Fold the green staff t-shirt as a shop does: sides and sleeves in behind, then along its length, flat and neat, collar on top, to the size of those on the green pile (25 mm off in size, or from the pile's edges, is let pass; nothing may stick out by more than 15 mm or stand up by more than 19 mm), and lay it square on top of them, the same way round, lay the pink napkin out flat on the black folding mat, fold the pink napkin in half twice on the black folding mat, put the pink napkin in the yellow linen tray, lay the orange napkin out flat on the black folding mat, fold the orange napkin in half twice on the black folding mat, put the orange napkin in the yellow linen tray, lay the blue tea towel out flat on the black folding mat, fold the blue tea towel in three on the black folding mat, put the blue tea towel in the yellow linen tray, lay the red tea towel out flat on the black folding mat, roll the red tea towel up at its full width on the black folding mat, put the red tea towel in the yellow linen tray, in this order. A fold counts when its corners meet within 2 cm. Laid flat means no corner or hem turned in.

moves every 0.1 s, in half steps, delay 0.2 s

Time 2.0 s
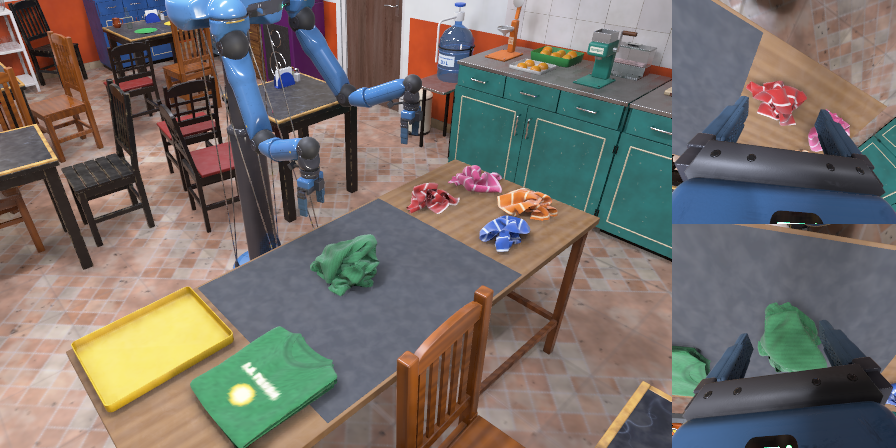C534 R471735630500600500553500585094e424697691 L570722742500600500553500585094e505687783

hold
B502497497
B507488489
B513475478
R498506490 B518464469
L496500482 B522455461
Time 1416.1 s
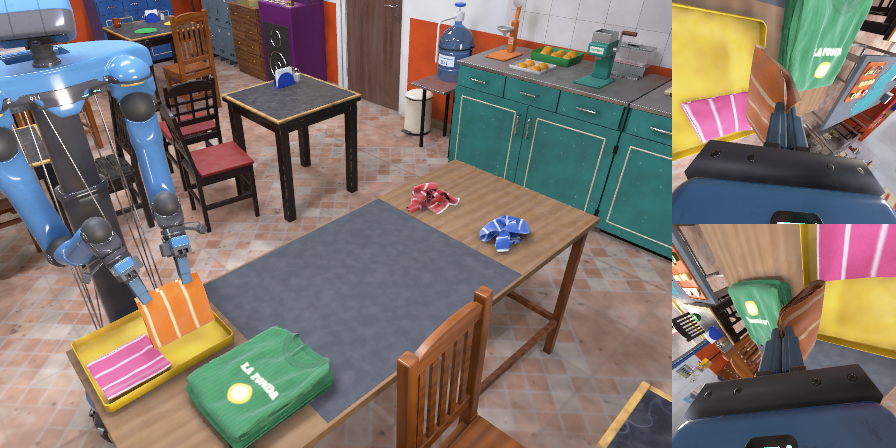C534 R363730507549582469446556563006e279726564 L385730526522582447553444437003e345726619

hold
hold
hold
hold
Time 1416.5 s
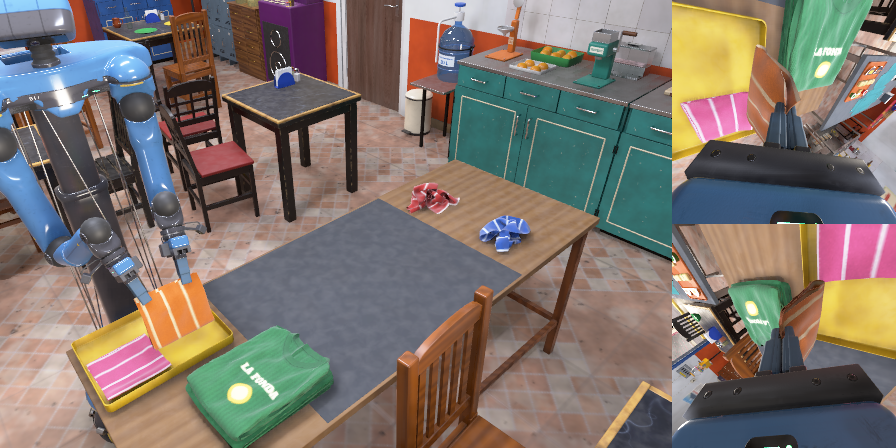C534 R363730507549582469446556563006e279726564 L385730526522582447553444436003e345726619

hold
hold
hold
hold
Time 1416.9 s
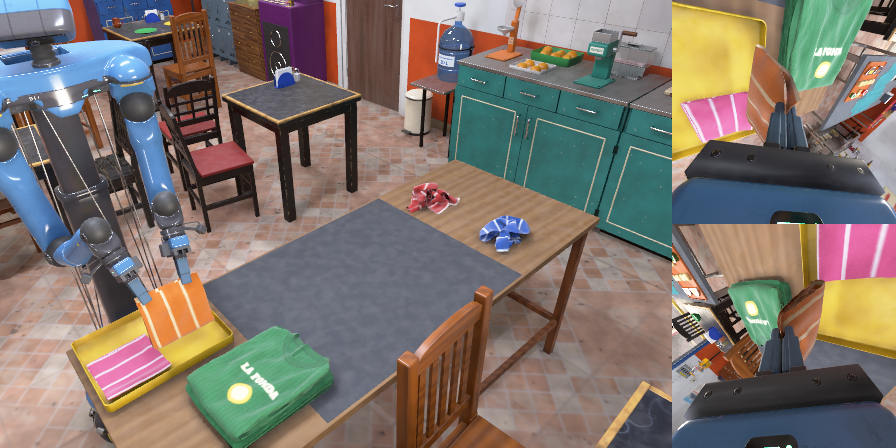C534 R363730507549582469446556563006e279726564 L385730526522582447553444436003e345726619

hold
hold
hold
hold
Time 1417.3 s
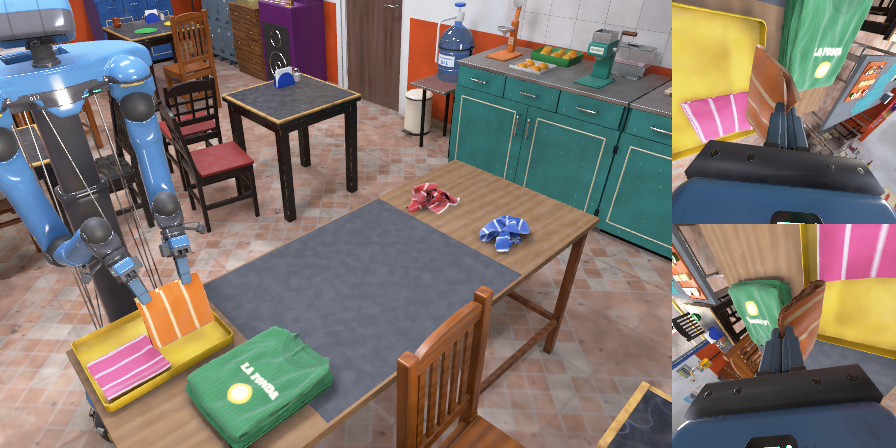C534 R363730507549582469446556563006e279726564 L385730526522582447553444436003e345726619

hold
hold
hold
hold
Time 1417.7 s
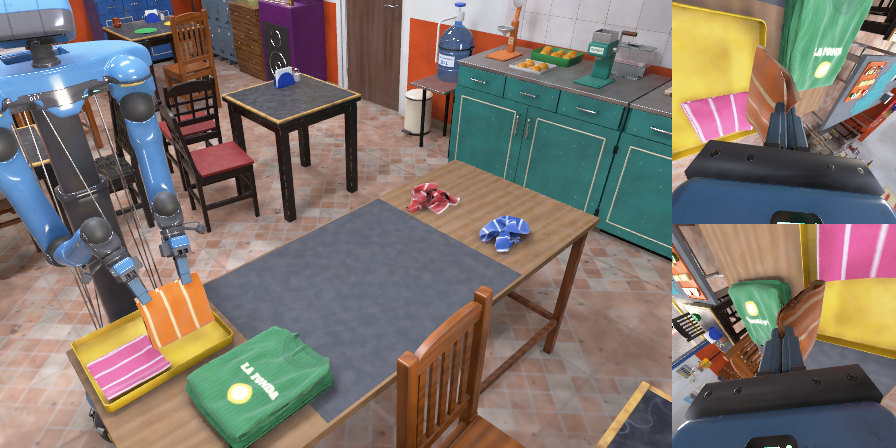C534 R363730507549582469446556563006e279726564 L385730526522582447553444436003e345726619

hold
hold
hold
hold
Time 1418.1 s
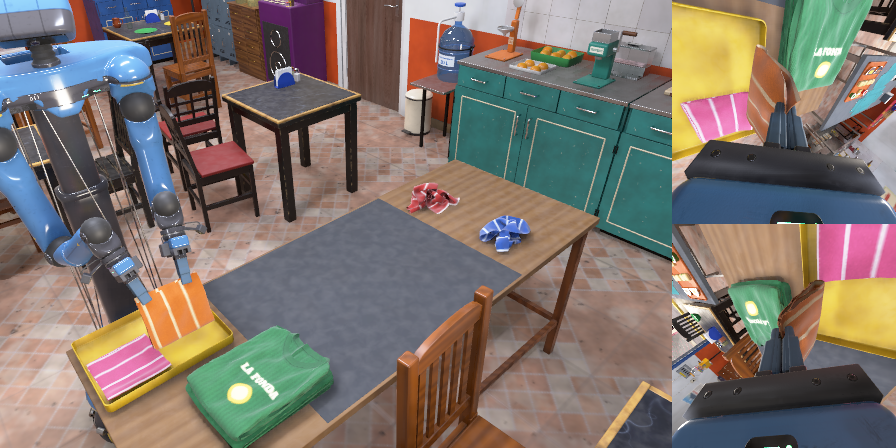C534 R363730507549582469446556563006e279726564 L385730526522582447553444436003e345726619

hold
hold
hold
hold
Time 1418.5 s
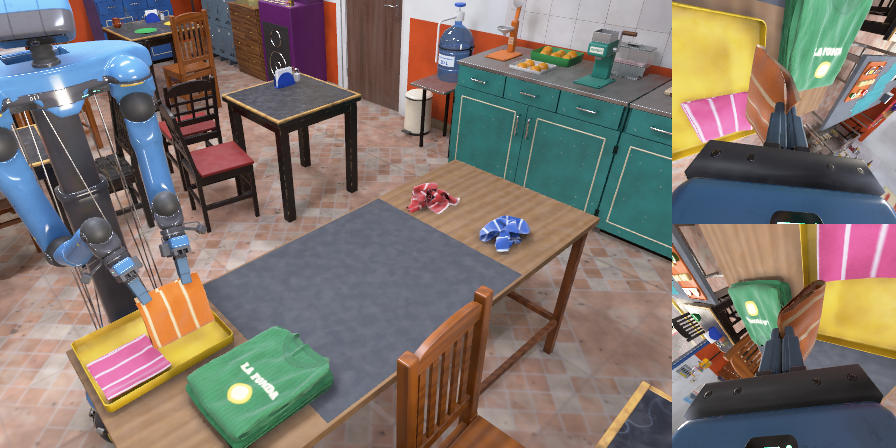C534 R363730507549582469446556563006e279726564 L385730526522582447553444436003e345726619

hold
hold
hold
hold
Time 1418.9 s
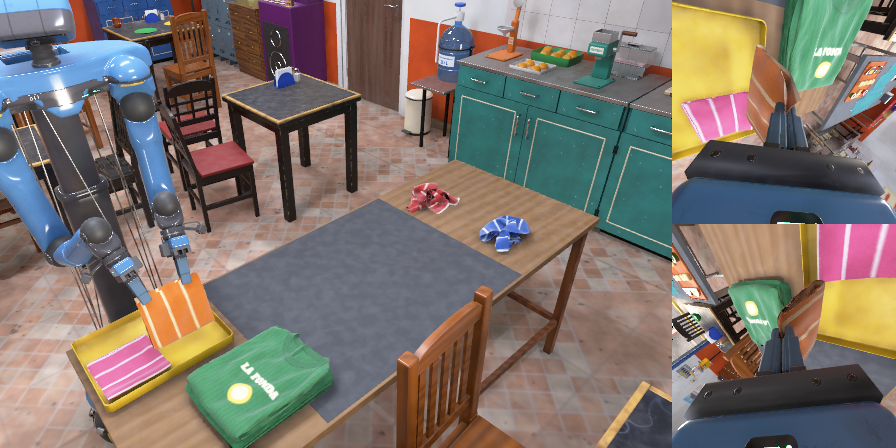C534 R363730507549582469446556563006e279726564 L385730526522582447553444436003e345726619

hold
hold
hold
hold
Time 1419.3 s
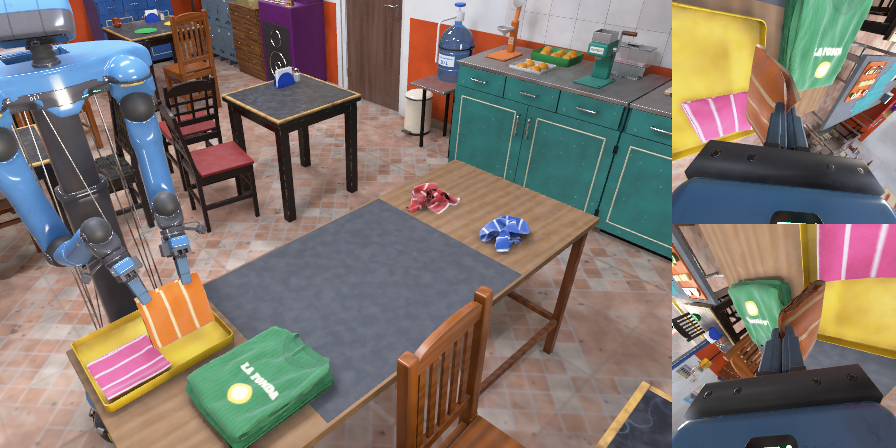C534 R363730507549582469446556563006e279726564 L385730526522582447553444436003e345726619

hold
hold
hold
hold
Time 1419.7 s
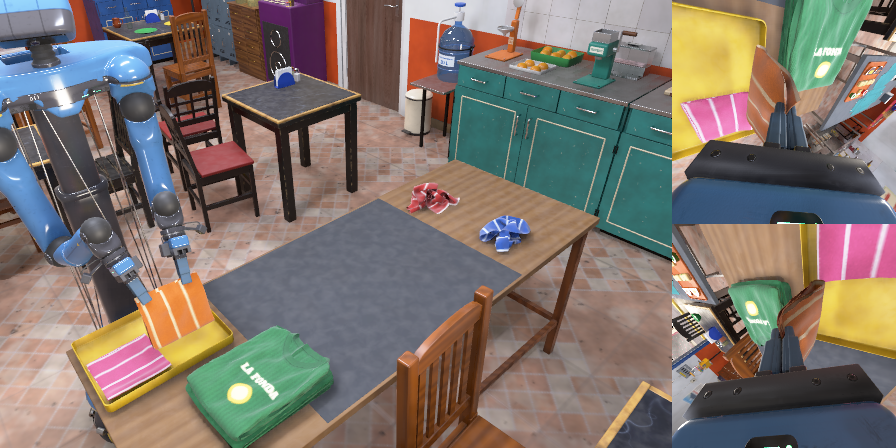C534 R363730507549582469446556563006e279726564 L385730526522582447553444436003e345726619

hold
hold
hold
hold
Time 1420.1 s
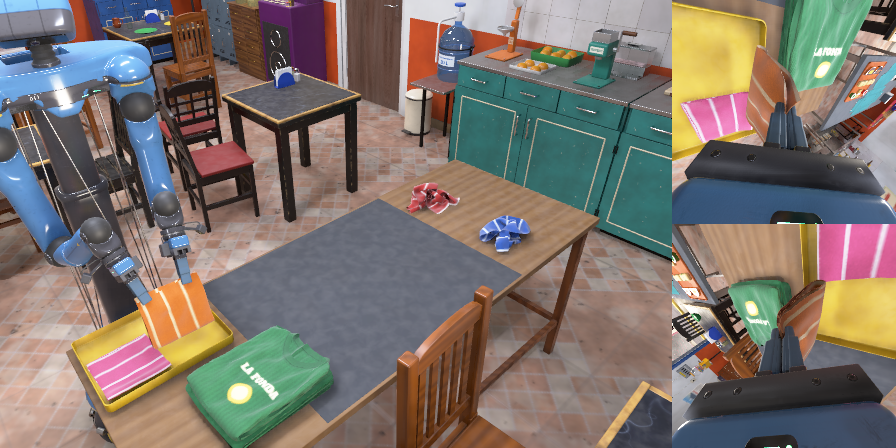C534 R363730507549582469446556563006e279726564 L385730526522582447553444436003e345726619

hold
hold
hold
hold
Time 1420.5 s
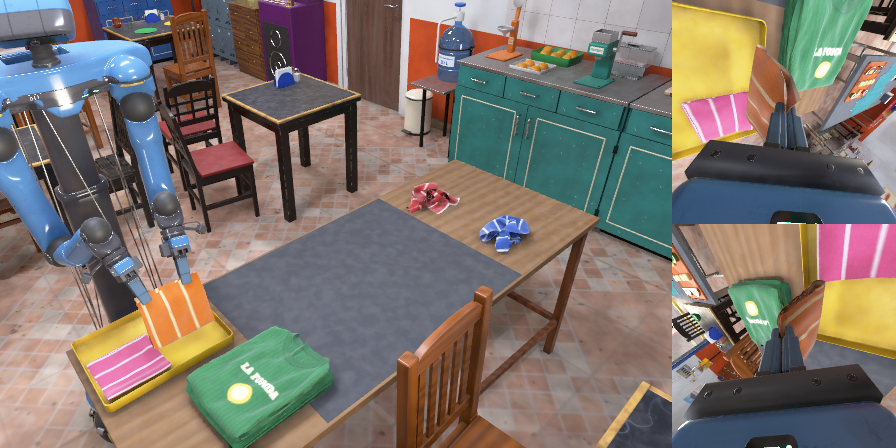C534 R363730507549582469446556563006e279726564 L385730526522582447553444436003e345726619

hold
hold
hold
hold
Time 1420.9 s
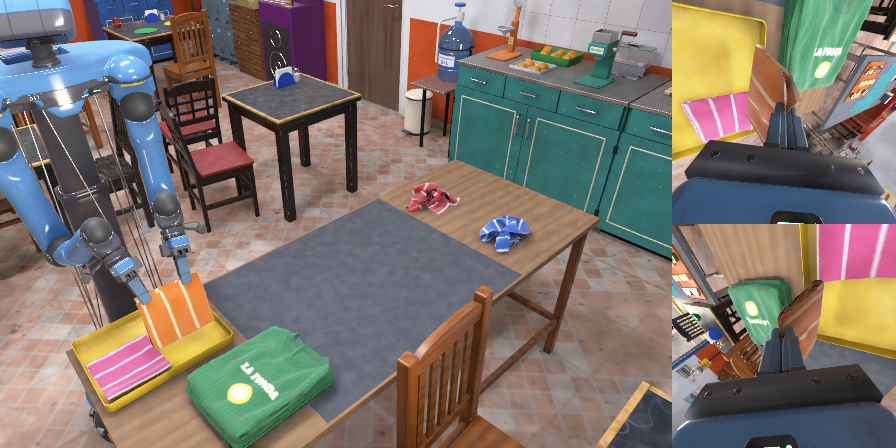C534 R363730507549582469446556563006e280726564 L385730526522582447553444436003e345726619

hold
hold
hold
hold
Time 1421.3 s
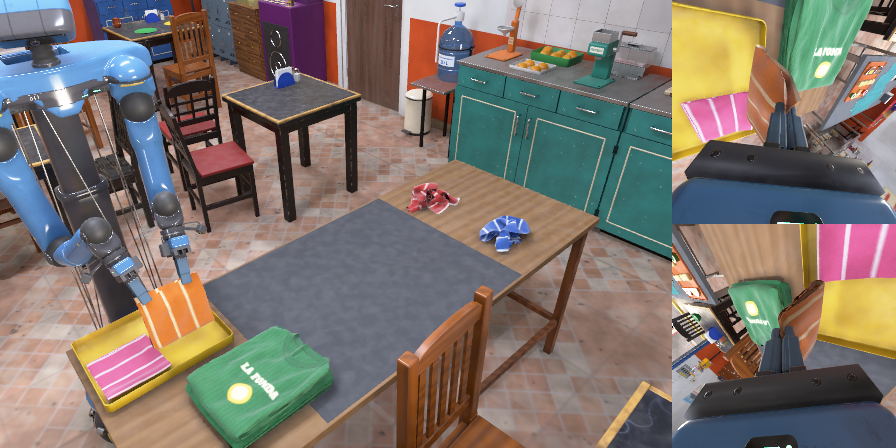C534 R363730507549582469446556563006e279726564 L385730526522582447553444436003e345726619

hold
hold
hold
hold
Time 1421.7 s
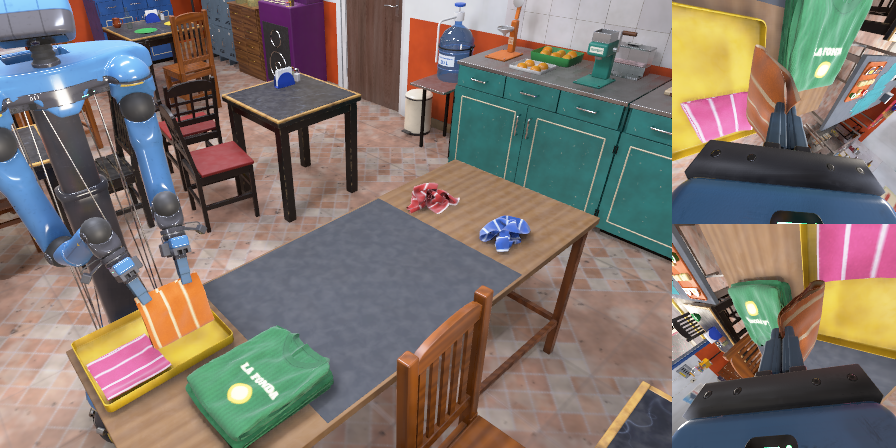C534 R363730507549582469446556563006e279726564 L385730526522582447553444436003e345726619

hold
hold
hold
hold
